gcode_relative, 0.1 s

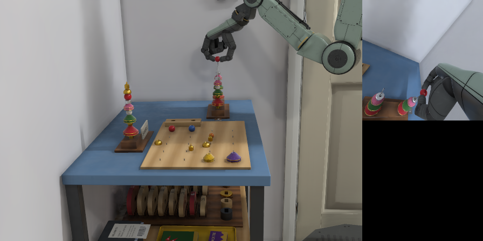R 554 -128 935, 7 -2 -100, 96 -26 7, 7, tips 22 37 128, 24 73 130, 8 54 78, -13 50 69. Base. Camera 276 1308 1155, 27 -92 -29, -96 -27 -4

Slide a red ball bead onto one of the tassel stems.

G91 G1 X-0.5 Y0.8 Z-0.9 A0.0 B0.0 C0.0 S2.9
